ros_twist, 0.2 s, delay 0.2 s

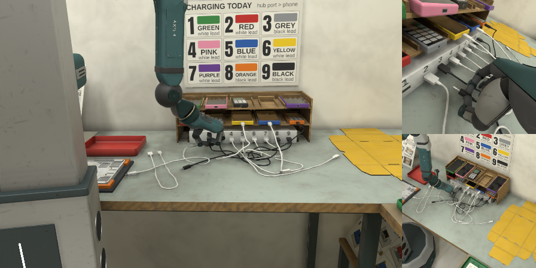R 234 -431 838, 34 -4 -94, -11 -99 0, 0, tips 18 37 106, 21 55 109, 7 46 62. Base. Camera -742 -263 1178, 95 -14 -29, -15 -99 -3

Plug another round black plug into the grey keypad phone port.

twist: {linear: {x: 0.000, y: 0.004, z: -0.016}, angular: {x: 0.00, y: 0.03, z: 0.06}}
gripper: {position: 0.000}
thumb: {thumb_x: 0.000, thumb_y: 0.000, thumb_z: 0.000}
index: {index_x: 0.000, index_y: 0.000, index_z: 0.000}
middle: {middle_x: 0.000, middle_y: 0.000, middle_z: 0.000}
cmd_vel: {linear: {x: 0.000, y: 0.000}, angular: {z: 0.00}}
